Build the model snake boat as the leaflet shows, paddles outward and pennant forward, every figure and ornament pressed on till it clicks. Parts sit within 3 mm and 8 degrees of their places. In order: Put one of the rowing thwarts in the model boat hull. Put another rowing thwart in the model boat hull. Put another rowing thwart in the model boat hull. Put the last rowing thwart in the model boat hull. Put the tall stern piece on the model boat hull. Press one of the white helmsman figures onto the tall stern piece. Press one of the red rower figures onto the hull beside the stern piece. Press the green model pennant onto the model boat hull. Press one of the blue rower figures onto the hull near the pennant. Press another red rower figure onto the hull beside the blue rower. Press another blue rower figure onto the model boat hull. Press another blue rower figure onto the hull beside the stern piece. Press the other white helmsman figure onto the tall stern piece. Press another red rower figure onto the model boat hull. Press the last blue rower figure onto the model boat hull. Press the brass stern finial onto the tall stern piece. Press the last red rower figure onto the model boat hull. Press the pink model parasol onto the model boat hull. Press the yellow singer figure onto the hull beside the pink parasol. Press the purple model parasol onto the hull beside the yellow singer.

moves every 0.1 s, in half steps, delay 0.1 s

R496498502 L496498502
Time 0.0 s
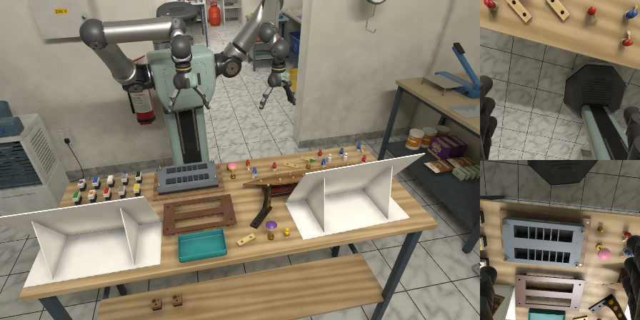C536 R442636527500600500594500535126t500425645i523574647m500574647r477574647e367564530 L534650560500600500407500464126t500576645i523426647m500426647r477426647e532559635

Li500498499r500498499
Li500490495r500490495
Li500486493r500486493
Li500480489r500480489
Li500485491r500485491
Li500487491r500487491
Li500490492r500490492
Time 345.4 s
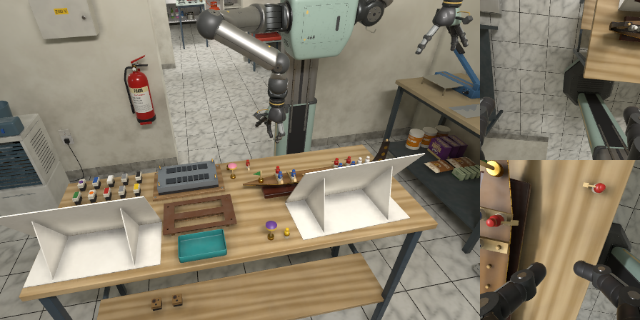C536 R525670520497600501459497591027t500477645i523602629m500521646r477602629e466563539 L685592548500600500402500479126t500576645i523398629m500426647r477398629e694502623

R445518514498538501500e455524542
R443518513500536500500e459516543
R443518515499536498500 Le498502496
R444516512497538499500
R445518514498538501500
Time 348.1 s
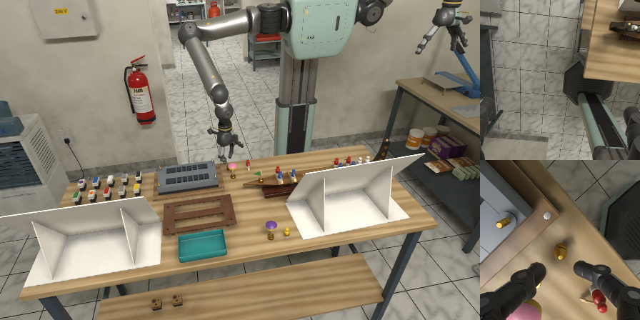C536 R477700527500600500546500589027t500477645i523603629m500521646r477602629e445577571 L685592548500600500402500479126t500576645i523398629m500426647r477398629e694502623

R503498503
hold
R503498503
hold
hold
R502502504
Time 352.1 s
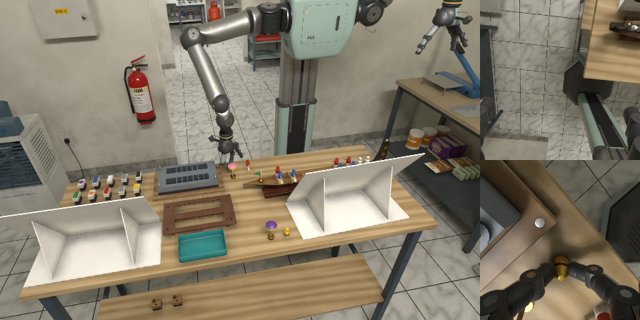C536 R477710527500600500546500589010t500486644i523588640m500514646r477585642e447580565 L685592548500600500402500479126t500576645i523398629m500426647r477398629e694502623

Rr500496502
hold
R501494502
R501486502r500497501
R501474502
R501464502
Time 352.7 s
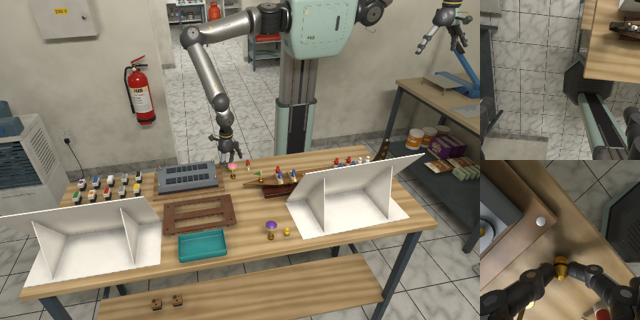C536 R477707527500600500546500589010t500486644i523587642m500514646r477579645e446579567 L684592548500600500402500479126t500576645i523398629m500426647r477398629e694502623

R501452502
R501444502
R503444501
R508448503
R519456503
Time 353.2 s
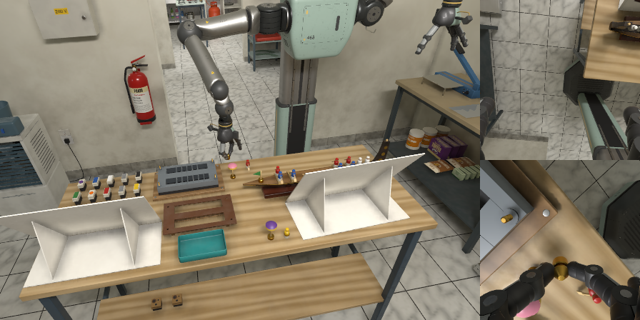C536 R478694527500600499546501589010t500486644i523586642m500514646r477578645e443576575 L684592548500600500402500479126t500576645i523398629m500426647r477398629e694502623

R530464505
R546468507
R557470507
R566472507
R570474508
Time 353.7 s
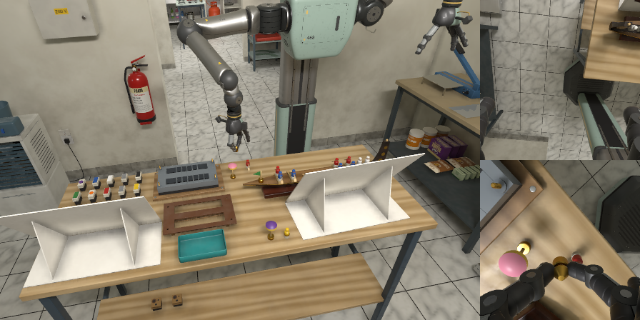C536 R491685529500600500546500589010t500486644i523586642m500514646r477578645e444575572 L685592548500600500402500479126t500576645i523398629m500426647r477398629e694502623

R574476506
R574478506
R567478505502498499500e527494445
R562478504502496499500
R557478502500494500500
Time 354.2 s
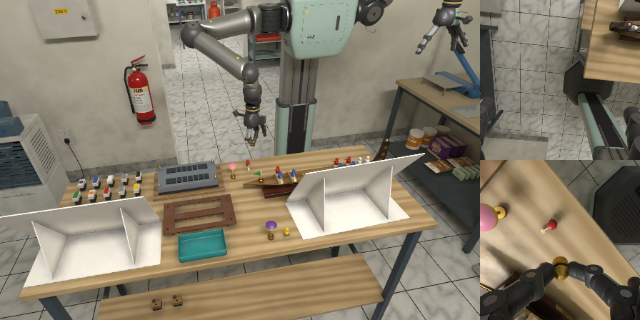C536 R509679530500600500545500589010t500486644i523586642m500514646r477578645e451574559 L685592548500600500402500479126t500576645i523398629m500426647r477398629e695501623

R557476502500492500500
R558476500502490499500
R558478498502490499500
R558478498500492500500
R558478498500492500500
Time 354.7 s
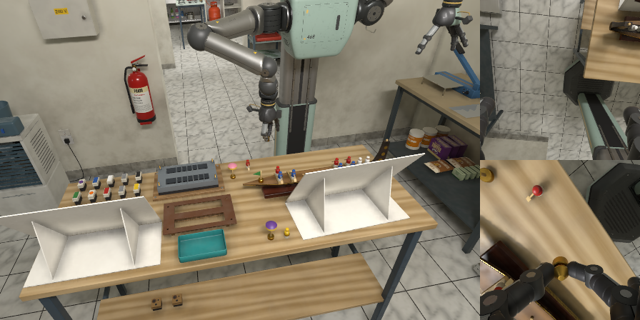C536 R525674529500600501538499593010t500486644i523586642m500514646r477578645e460574546 L685592548500600500402500479126t500576645i523398629m500426647r477398629e695502623

R557478496500490500500e548488450
R559480495502490499500e554478447
R561480496502492499500e557472448
R559480495500492500500e557476455
R558480493500492500500
